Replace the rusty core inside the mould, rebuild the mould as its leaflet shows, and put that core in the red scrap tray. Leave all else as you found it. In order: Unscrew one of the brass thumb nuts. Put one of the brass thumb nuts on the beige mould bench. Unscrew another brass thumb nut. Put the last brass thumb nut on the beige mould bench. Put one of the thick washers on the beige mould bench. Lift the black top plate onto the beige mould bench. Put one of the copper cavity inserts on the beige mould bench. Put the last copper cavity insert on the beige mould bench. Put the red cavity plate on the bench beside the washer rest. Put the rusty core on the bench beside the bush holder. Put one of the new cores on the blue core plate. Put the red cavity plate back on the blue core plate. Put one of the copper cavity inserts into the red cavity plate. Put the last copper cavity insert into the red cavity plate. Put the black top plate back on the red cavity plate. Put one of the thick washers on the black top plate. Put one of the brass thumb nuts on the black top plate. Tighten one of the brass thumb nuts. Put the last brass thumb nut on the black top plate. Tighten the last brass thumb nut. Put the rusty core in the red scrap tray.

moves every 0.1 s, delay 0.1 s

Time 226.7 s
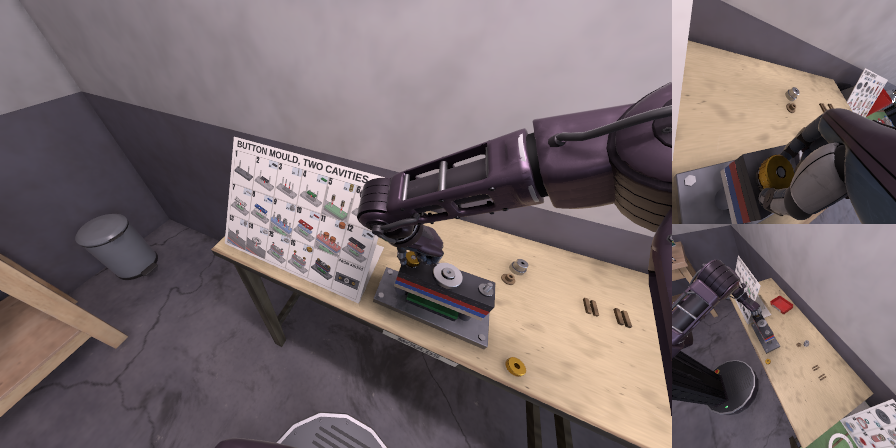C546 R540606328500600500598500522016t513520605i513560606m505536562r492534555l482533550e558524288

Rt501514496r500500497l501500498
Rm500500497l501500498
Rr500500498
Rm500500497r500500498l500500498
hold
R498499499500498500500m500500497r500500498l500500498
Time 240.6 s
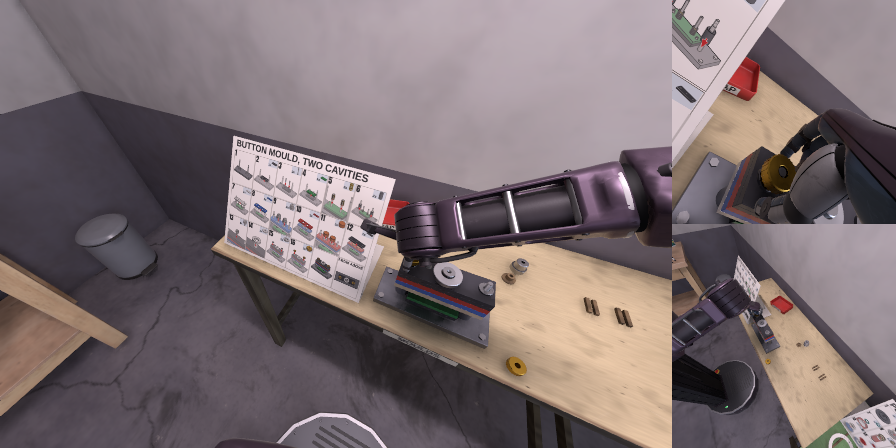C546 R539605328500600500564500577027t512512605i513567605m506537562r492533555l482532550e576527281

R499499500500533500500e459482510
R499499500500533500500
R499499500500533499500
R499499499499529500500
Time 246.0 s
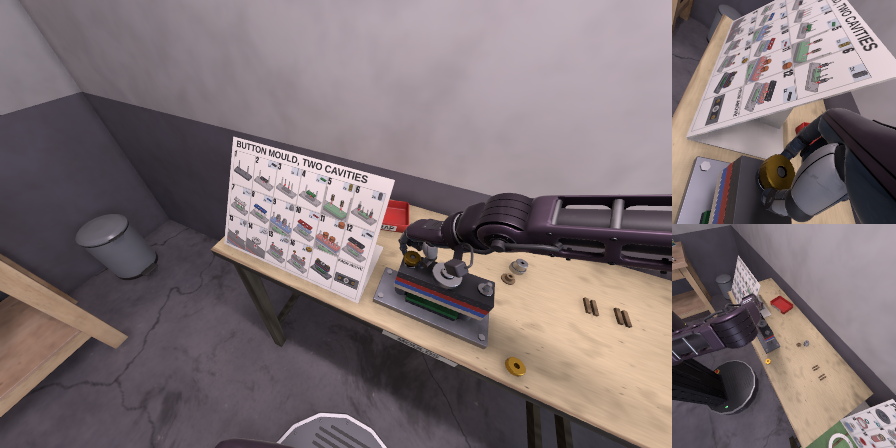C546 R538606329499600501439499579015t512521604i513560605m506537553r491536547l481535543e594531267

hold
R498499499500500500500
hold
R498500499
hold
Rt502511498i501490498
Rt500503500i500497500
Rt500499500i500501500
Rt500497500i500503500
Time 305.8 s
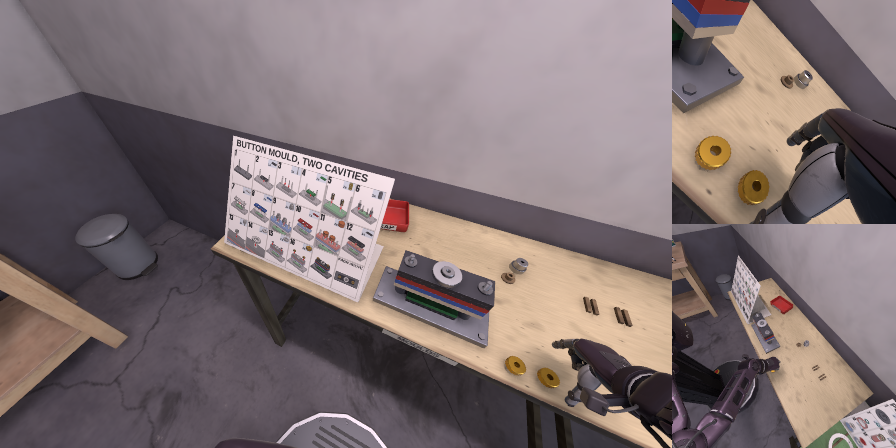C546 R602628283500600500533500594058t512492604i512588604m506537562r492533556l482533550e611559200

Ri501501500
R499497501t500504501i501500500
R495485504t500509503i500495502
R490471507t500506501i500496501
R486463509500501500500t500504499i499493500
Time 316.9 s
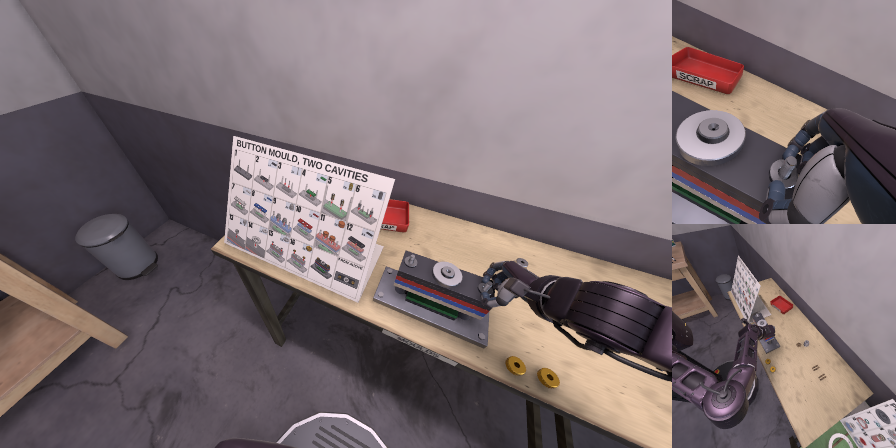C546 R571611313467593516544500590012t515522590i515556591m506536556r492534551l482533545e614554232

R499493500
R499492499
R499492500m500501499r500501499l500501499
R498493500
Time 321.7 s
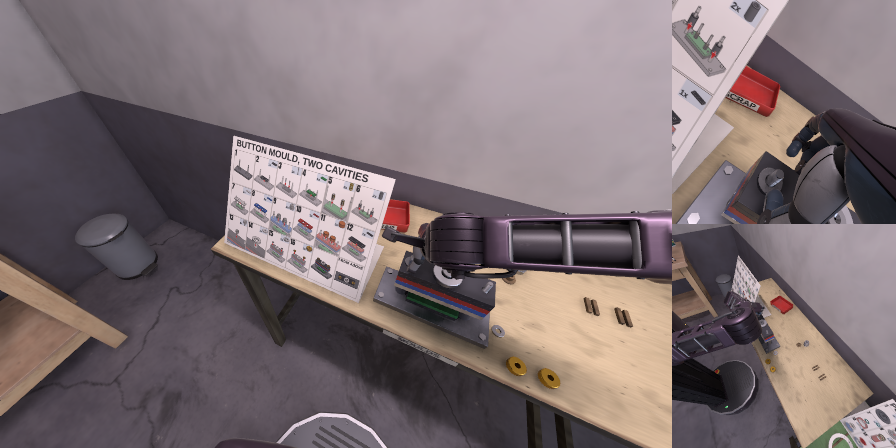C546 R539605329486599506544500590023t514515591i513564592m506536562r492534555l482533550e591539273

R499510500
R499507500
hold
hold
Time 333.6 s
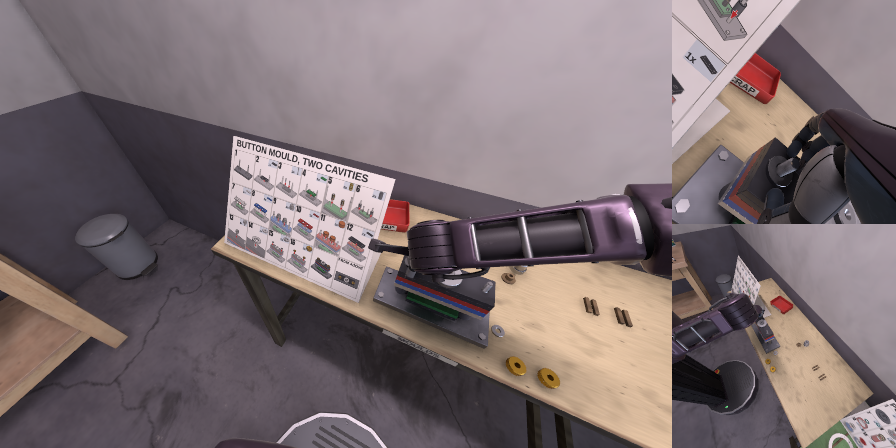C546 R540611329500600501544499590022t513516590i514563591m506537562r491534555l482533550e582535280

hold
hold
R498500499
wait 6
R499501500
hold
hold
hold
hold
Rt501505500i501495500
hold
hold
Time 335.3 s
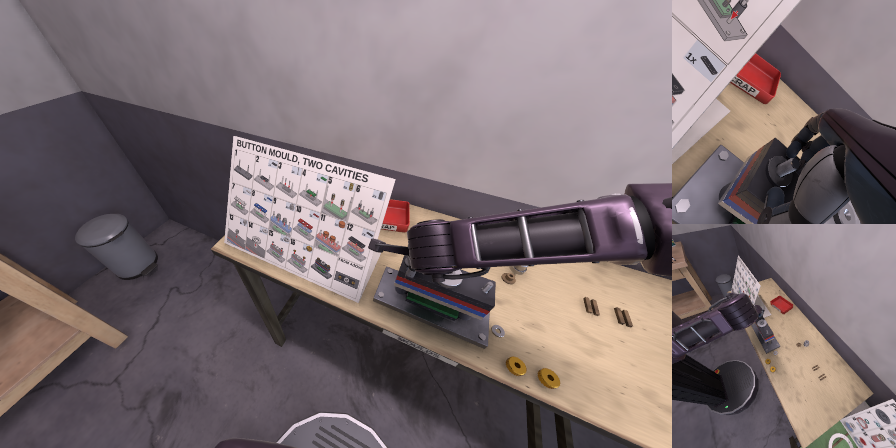C546 R540611328500600501544499590018t514518590i514561591m506537562r491534555l482533550e583535279

Rt500502500i500495500
hold
Rt500502500i500496501
Rt500499500i500499500
R498501499t500502499i500497499m500500498r500500498l501501499
Rm500500497l501500498
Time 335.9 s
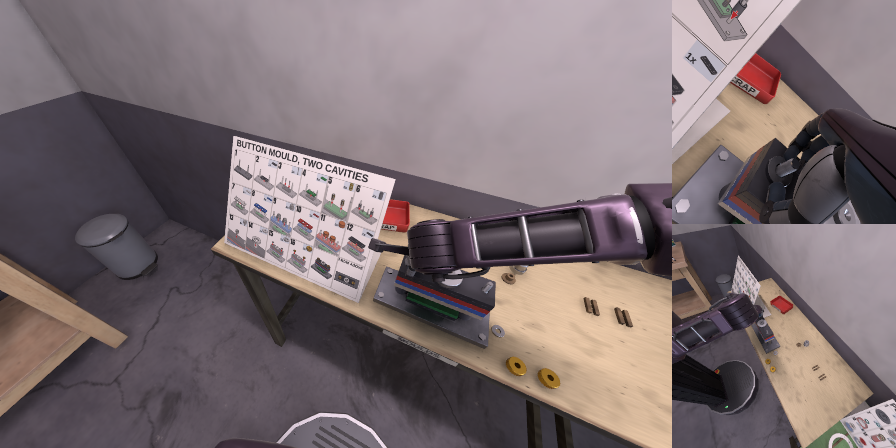C546 R540611329500600501544500590013t514521591i514556591m506537562r491534555l482533550e583535279

Rt501504499i501496499r500500497l501500498
Rm500500497l500500498
Ri501495499r500500498l500500498
Rm500500497r500500498l500500498
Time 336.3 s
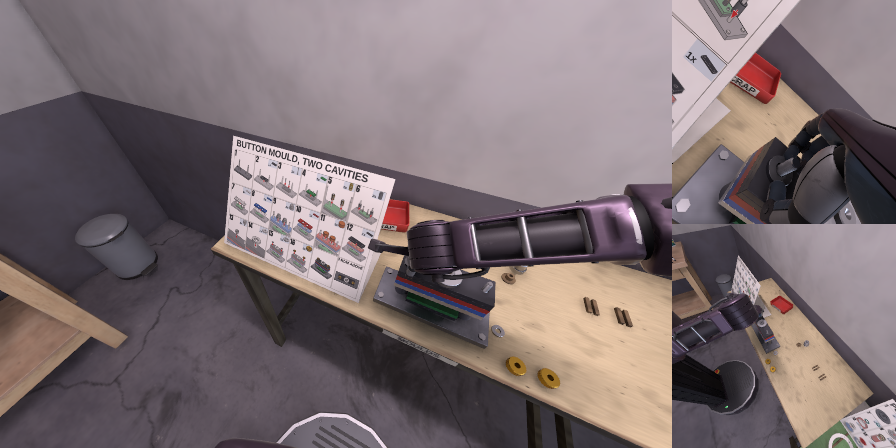C546 R540611328500600501544500590012t514522590i515556591m506537558r491534552l482533547e582535280

Rt500503499r500500498
Rm500500498r500500498l501501498
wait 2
R498499500m500501499r500501499l500501499
R498497500
R498495499
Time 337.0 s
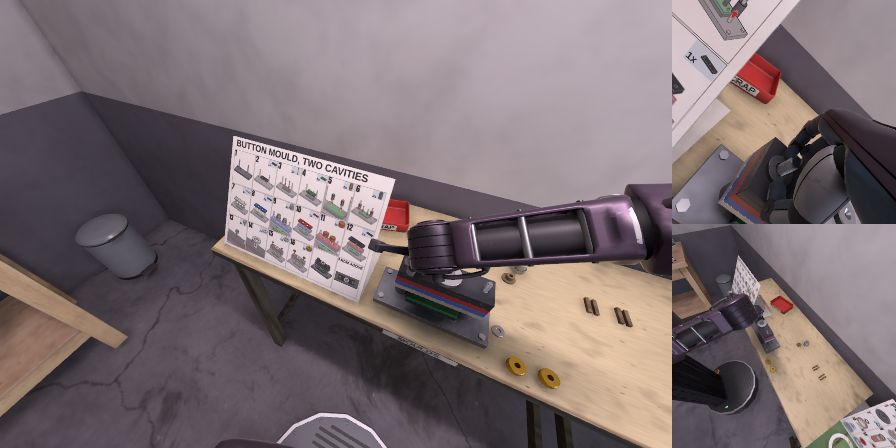C546 R540611328500600501544500590012t514522590i515556591m506537555r492534549l482534544e582535280

R498493499
R498493499
R498494500
hold
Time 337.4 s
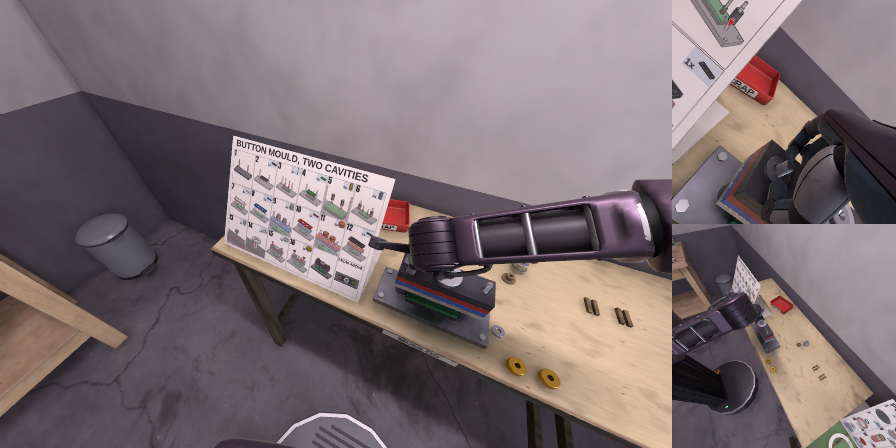C546 R540609328500600501544500590012t514523590i515556592m506538554r492535549l482535544e583533279

hold
R499499499
hold
hold
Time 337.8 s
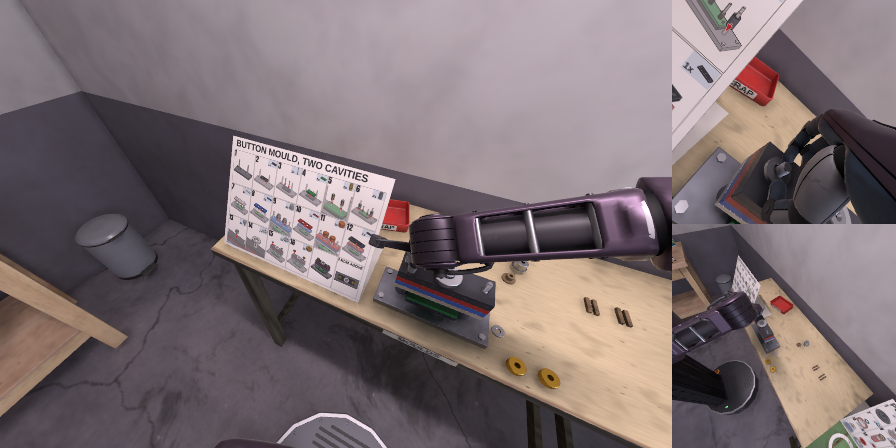C546 R540608328499600501544500590012t514523590i515556592m506538554r492535549l482535544e583533279

hold
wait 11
Rt501502499r500501499
hold
hold
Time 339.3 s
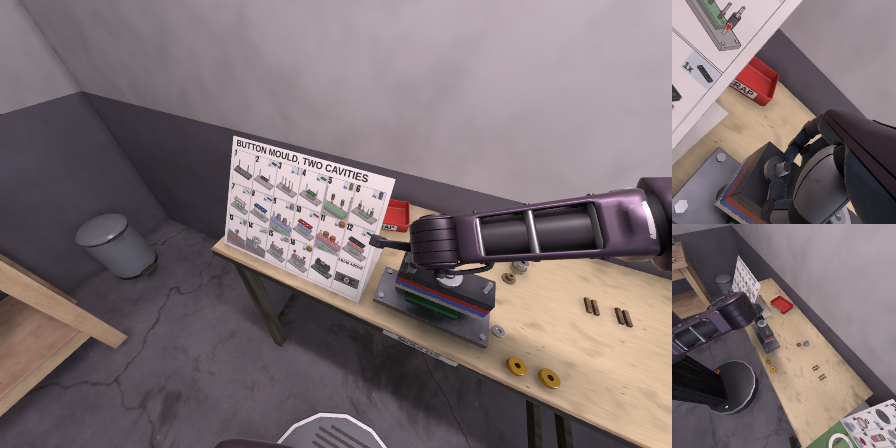C546 R540608328500600501544500590012t514523590i515556592m506538554r492535549l482535544e583533279

hold
hold
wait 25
R498501500
R498503500
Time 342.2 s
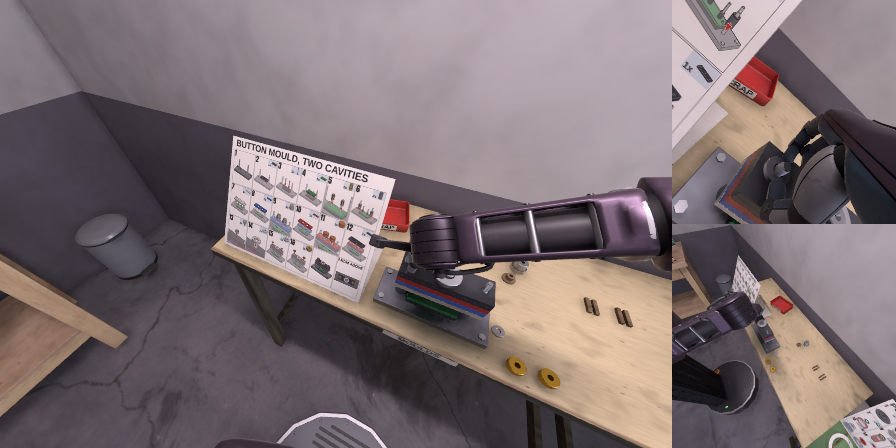C546 R540608328500600501544500590012t515523590i515555592m506538554r492535548l482535544e583533279

R498505500
R498505499
hold
hold
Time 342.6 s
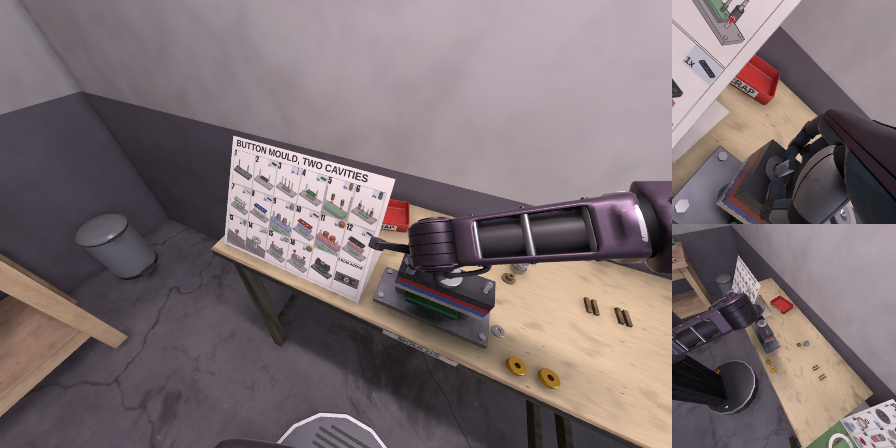C546 R540610328500600501544500590012t515523590i515555592m506538554r492535548l482535544e583534279

hold
R497500500t500501500i501496498
Ri500498499
Rt500499500i500501500
R498500499t500496500i500504500
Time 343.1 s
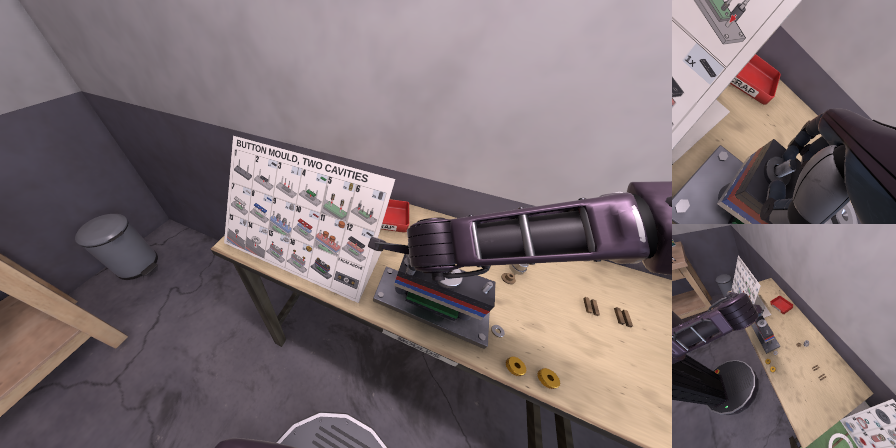C546 R540610328500600501544500590012t514522591i515555592m506538554r492535548l482535544e582534279

Rt500494500i500506500
Rt499494500i499508500m500499503r500499503l500499503
Ri499505500m500499506
Rm500499506
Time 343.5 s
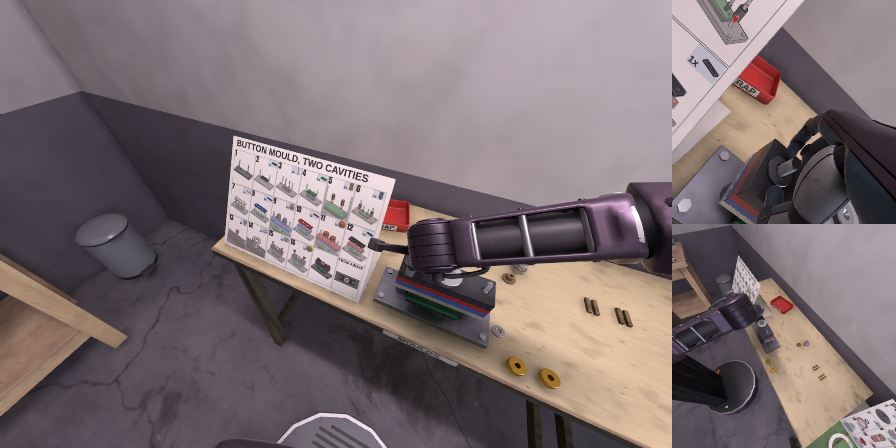C546 R540610328500600501544500590020t514517591i514562592m506537555r492535549l482534544e583534279

R499498500r500500502l500500501
R499491500m500500502l500500501
R500483500m500500502r500500502l500500501
R499478500l500500501
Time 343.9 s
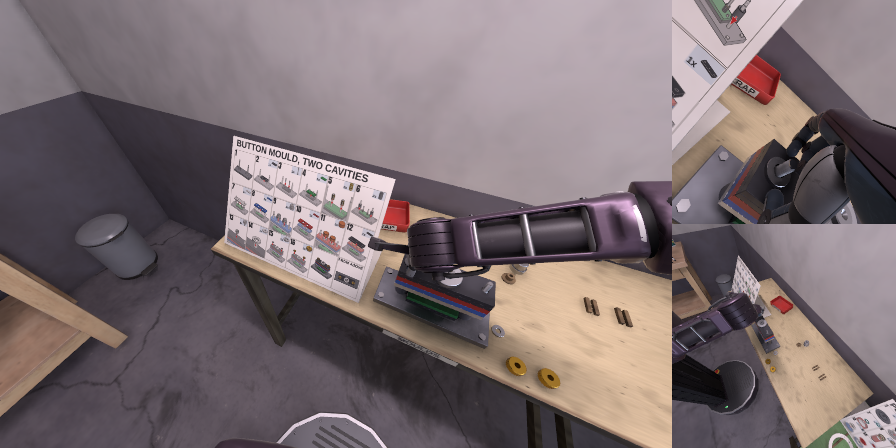C546 R540609328500600501544500590023t513515590i514564592m506536561r492534552l482534547e583534279

R499477499t499496500i499503500r500500502l500500501e497478492
R505478496r500499502l500499502
R512478493t499495501i499505500
R518480491t500496502i500504501r500500501
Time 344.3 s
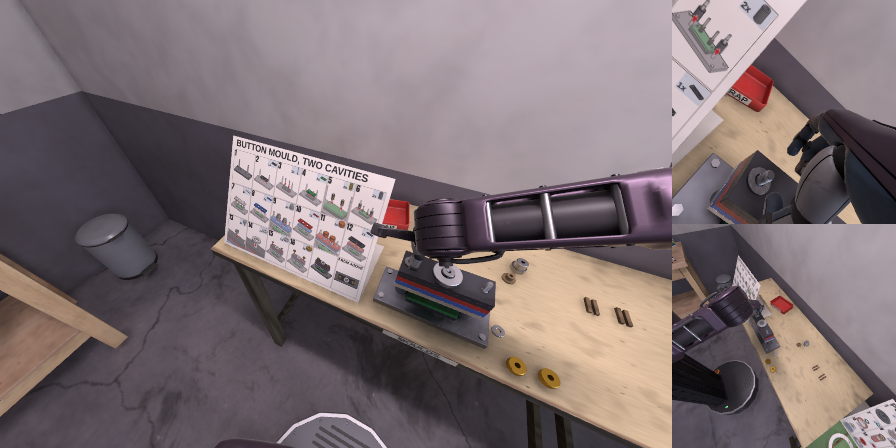C546 R541601328500600501544499590027t513512591i513566592m506536562r492534554l482533549e583526276

R520482490t501496502i500505503
R525489488t501493508i500511512
R527496486t501490511i500507511
R521500489t500493509i500506506
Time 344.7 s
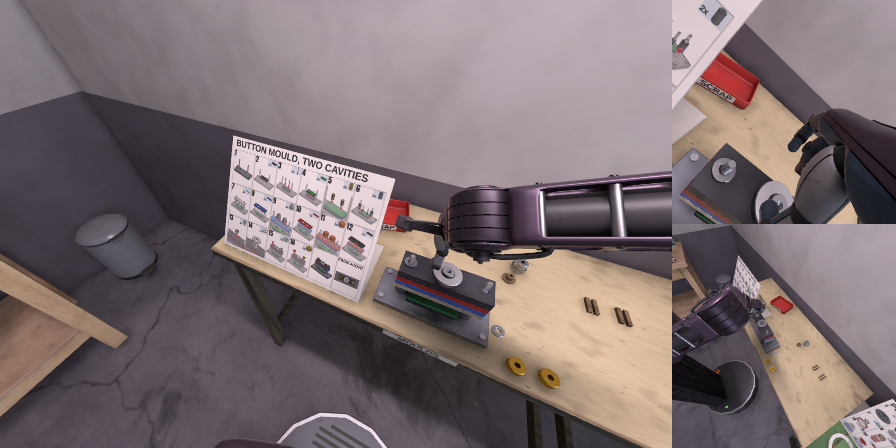C546 R548594324499600501544499590037t513506595i512575598m506536562r492534555l482533550e589523267

hold
Rt499499501
hold
Rt500499500
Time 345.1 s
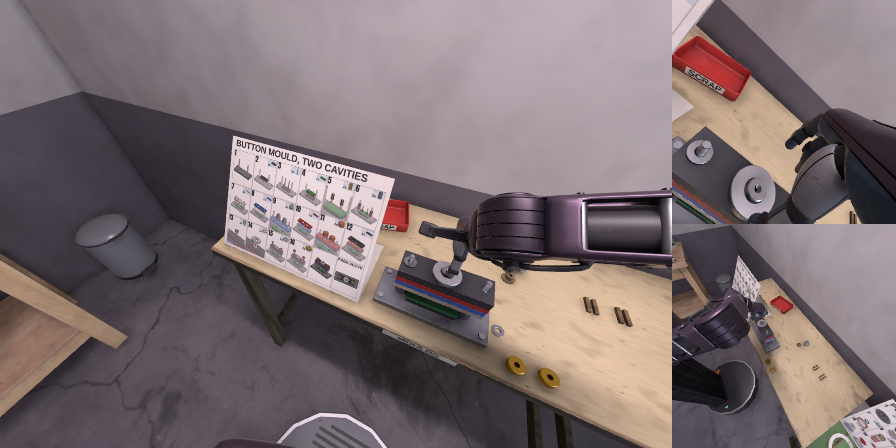C546 R554594322499600501544500590047t513499604i512581604m506536562r492534555l482533550e593523263

Rt500499500
Rt500497501i501502501m499501510r500499504l501500501
Rt500494500i503505500m498511528r499501521l501498512
Rt500493499i505507500m498537539r498523542l499509533
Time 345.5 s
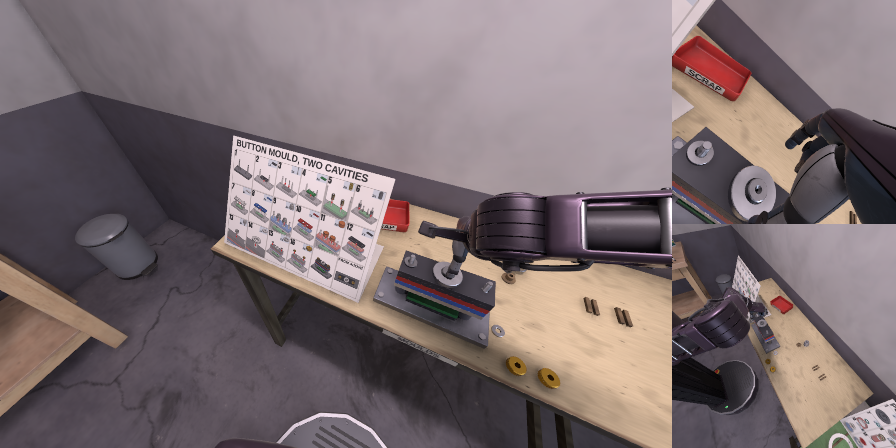C546 R554594322500600501544500590049t513497604i513582604m505536565r492534556l482533550e593523262

Rt500494499m499548530r498546541l495537539
Rm500540512r499553522l493552522
Rm500521501r500533504l496541503
Rr500515498l499522494
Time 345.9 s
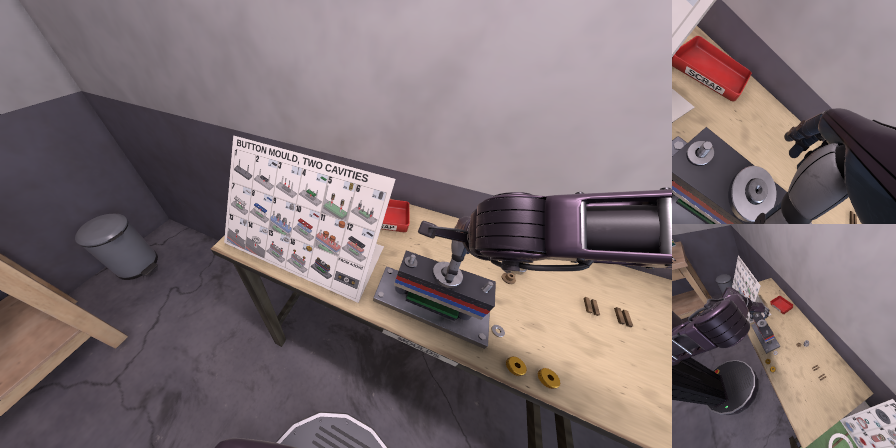C546 R554594322500600501544500590081t513489603i517589604m503582606r490575604l478565592e593523262

hold
R499504499t500503501i500499500m500499500r500500499l500502499
R500511499t500508502i500496501m500497500r500498500
R501518499t500504501i500495501m500495500r500495500l500497502e500508506
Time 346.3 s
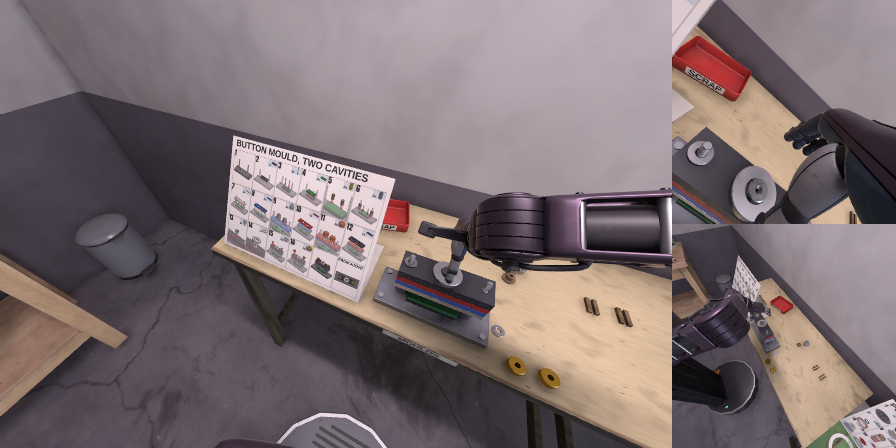C546 R554595322500600501544500590081t513490603i518588604m503589605r490589602l477587586e593524263

R501521498t500503501i500497501m500499500
R500521498t500506501i500496501m500499500
R500519499t500501500i500499500
R500516500t500503500i500498500m500498500
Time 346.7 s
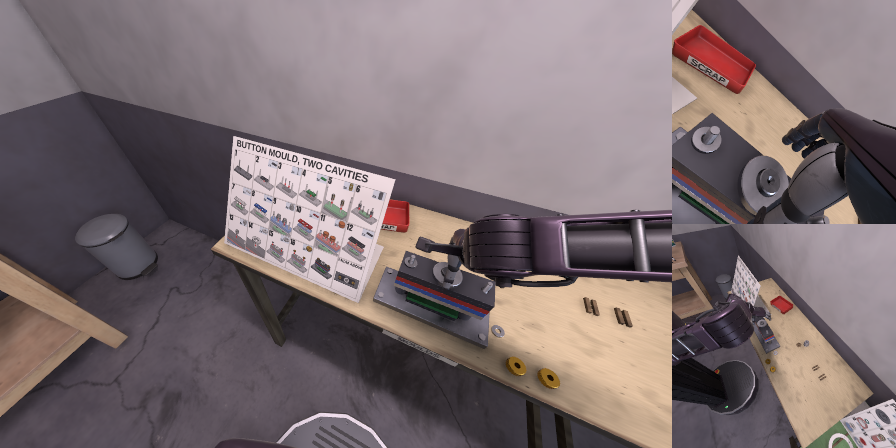C546 R555603321500600501544500590076t513496605i517583606m503586605r490584602l477584588e594528265

R499515500t500497499i500502499m500499500
R499516499t500503500i500499500m500498500r500499500
R499515499t500498500i500501500m500498500
R499512500
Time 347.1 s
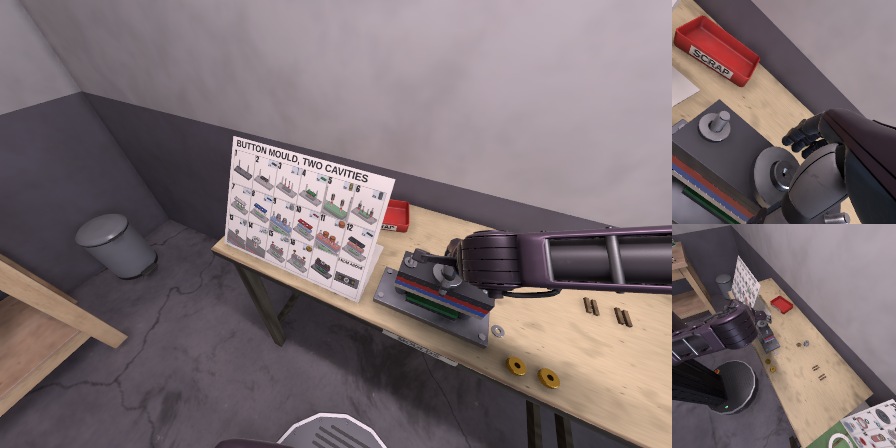C546 R555609321500600501544500590074t513497605i517583605m503584605r490584602l477584588e594532267

R498506500
Ri500499500
Ri500499500
hold
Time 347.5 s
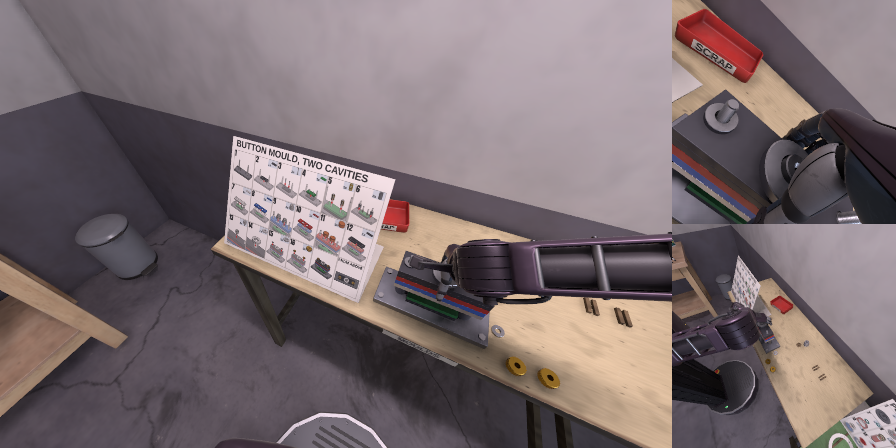C546 R555612321500600501544500590075t513496605i517583606m503583605r490583602l477584588e594535268

Rt500503500i500496500m500495500r500495500l500497502
hold
Rt500503500i500496500m500495500r500495500l500496502
Rt500503499i500496499m500495500r500495500l500495502
Ri500496500m500495500r500495500l500495502
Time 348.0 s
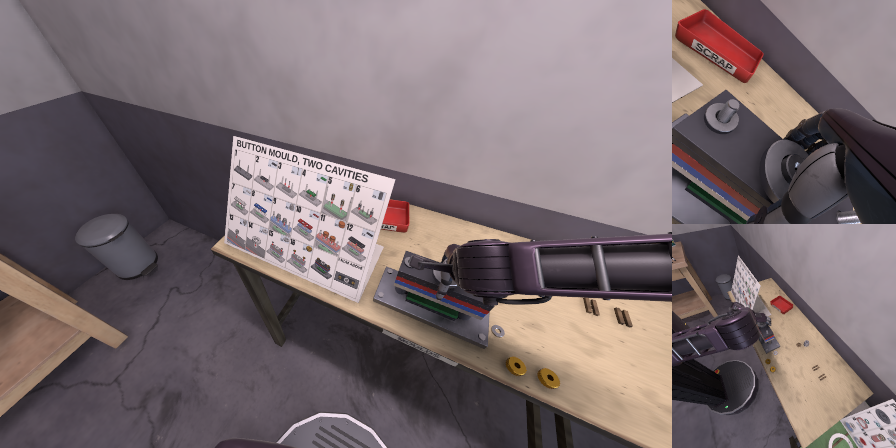C546 R555612321500600501544500590067t513499605i517578606m503578605r490578602l477579590e594535268

Rt500503500i500495500m500495500r500495500l500495501
Rt500505500i500494500m500500501r500495500l500495500
Rt500506500i501500500m500501500r500501500l500496500
Ri500502500r500502500l500501500
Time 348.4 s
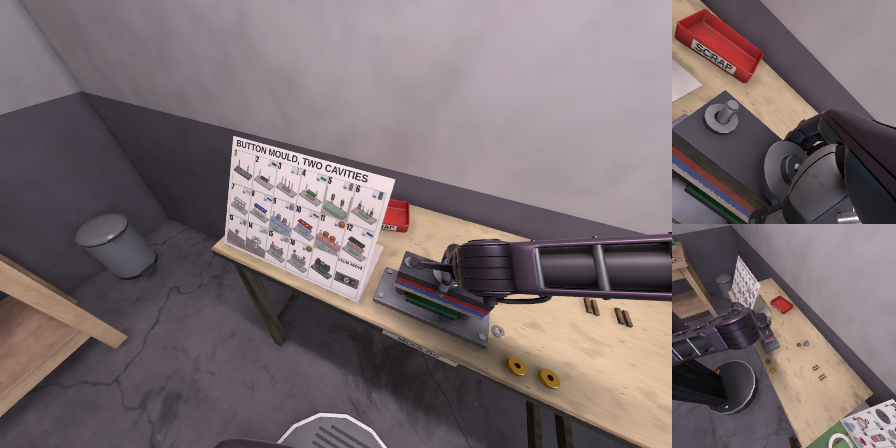C546 R555612321500600501544500590058t513503605i517573605m503574605r490573602l477572592e594535268

Rt500501500i500499500m500500499r499500500l501500500
Rt501515499i500489499m500495499r500498500l500499500
R499500500t502531494i500481498m500490499r500496500
Rt503541488i499477496m500488498r500494500l500497501
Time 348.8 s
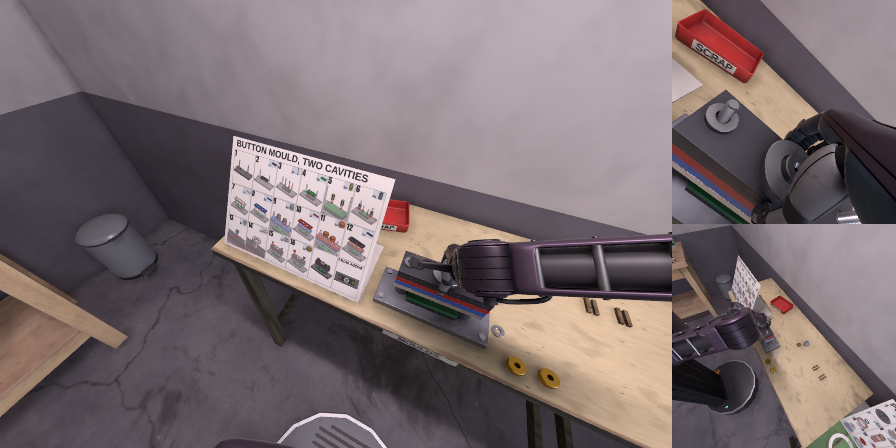C546 R555612321500600501544500590054t513507604i518572605m503574605r489574602l477572592e594535268

Ri499477497m500489499r500494500
Rt503542487i499475496m500486498
hold
Rl500498500
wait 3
R499498499t504543484i500473494m501484497r501493499l500498500
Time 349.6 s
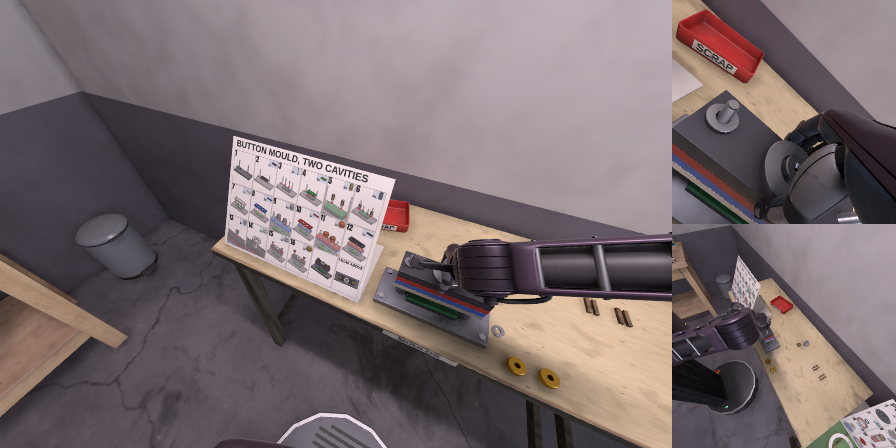C546 R555612321500600501543500590048t513510605i517570605m503572605r489571602l477571592e595535268

R499497500499500500500
R499496500
R499495500500499499500i499472494m500484497l500498500
R499494499
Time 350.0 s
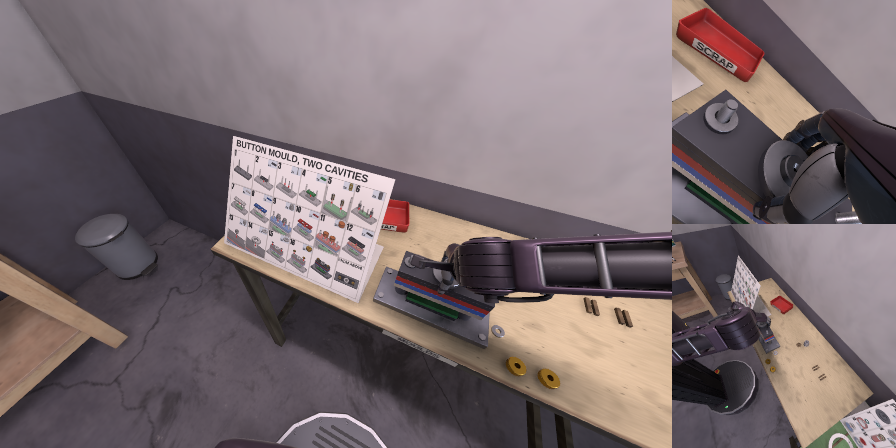C546 R555612321499600499543501590048t513510605i518570605m504571605r490571602l477570592e594534268

R498493499
R498495499500499500500i499473494r500494500l500498500
hold
hold
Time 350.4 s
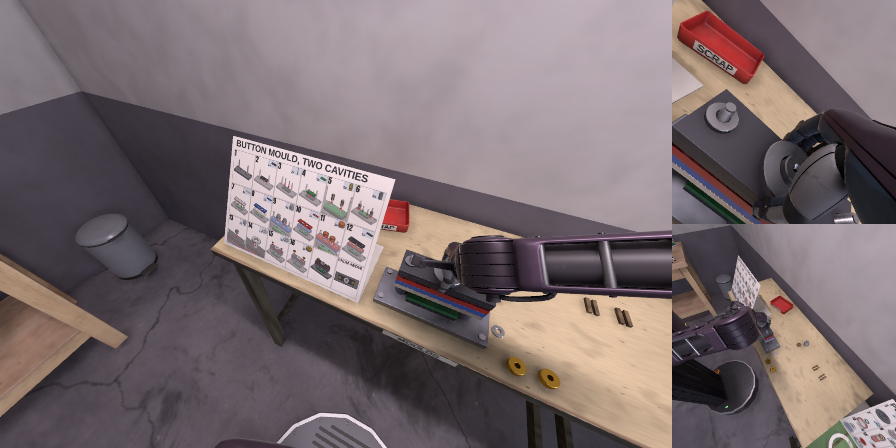C546 R555611321500600500542500591048t514510605i518569605m503571605r490570602l477569592e594533267

hold
Rl500498500
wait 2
R498496500
R498494500
R498492500
R499492499
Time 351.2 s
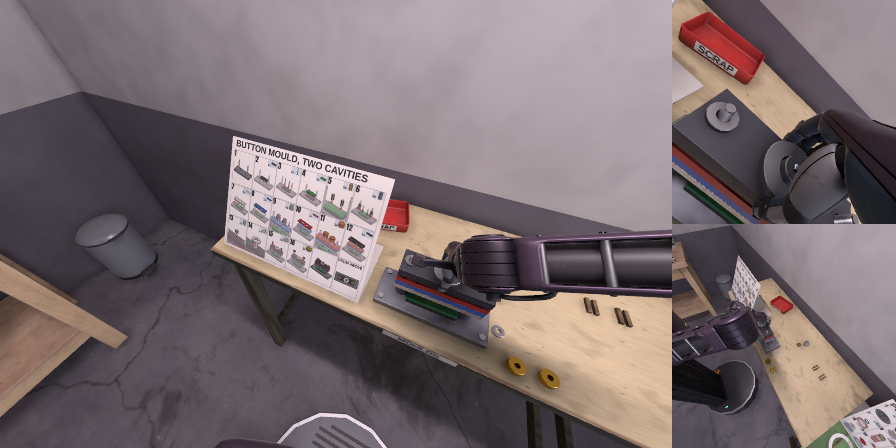C546 R555610321500600500542500591048t514510605i518569605m503571605r490570602l477567591e594533267

R499491499l500497500
R499491500
R499491500
R498490500
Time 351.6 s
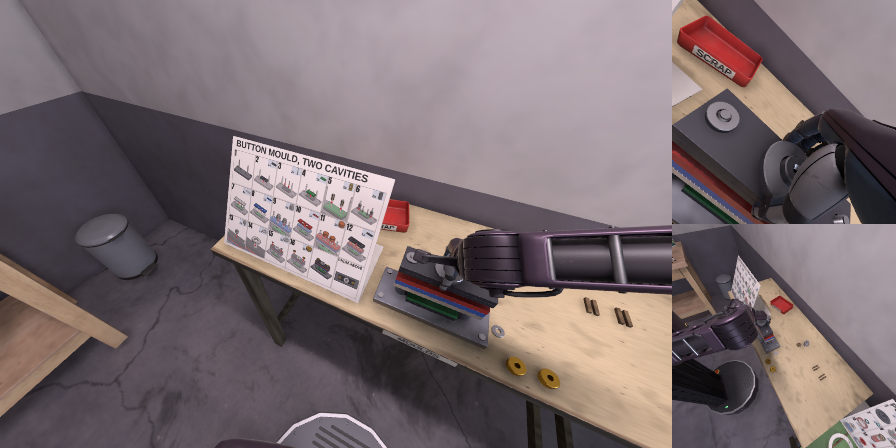C546 R555608321500600500542500591048t514510605i518569605m503570605r490570602l477566591e594531266

R498490499
R498490499
R499491499t501544484l500497500
R499491499
